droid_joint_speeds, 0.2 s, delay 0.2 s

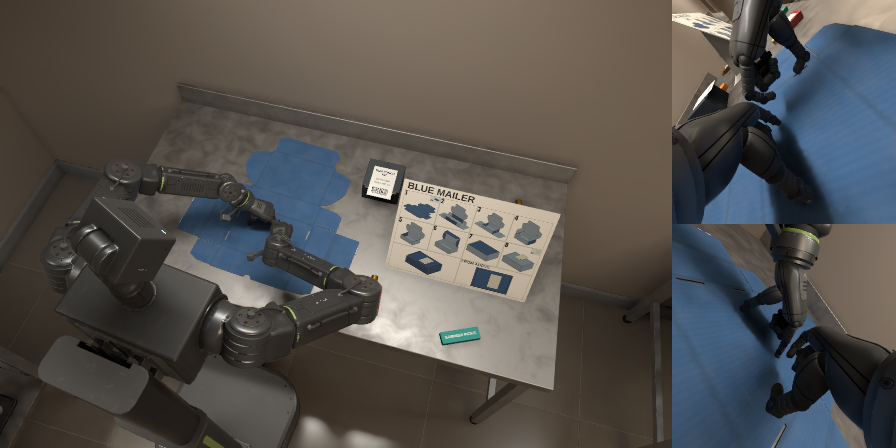R joints 56 37 -97 108 8 -55 72, 476 -53 36, 16 1 -99, 89 43 15, 25, tips 13 13 90, 13 66 91, 5 36 62, -8 33 56, -18 33 50. L joints 70 24 -108 73 108 -29 -46, 515 18 10, 1 0 -100, -19 98 0, 64, tips 12 14 102, 13 -91 103, 5 -36 62, -9 -33 56, -18 -33 50. Torso joints 781. Base. Camera -162 -494 1444, 46 19 -87, 37 -93 0

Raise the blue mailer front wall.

[-0.27, -0.06, -0.11, 0.41, -0.35, -0.47, 0.21, 0.69, 0.000, 0.000, 0.000, 0.000, 0.000, 0.000, 0.000, 0.000, 0.000, 0.000, 0.000, 0.000, 0.000, 0.000, 0.000, 0.00, 0.00, 0.00, 0.00, 0.00, 0.00, 0.00, 0.39, 0.000, 0.000, 0.000, 0.000, 0.000, 0.000, 0.000, 0.000, 0.000, 0.000, 0.000, 0.000, 0.000, 0.000, 0.000, -0.001, 0.000, 0.000, 0.00]
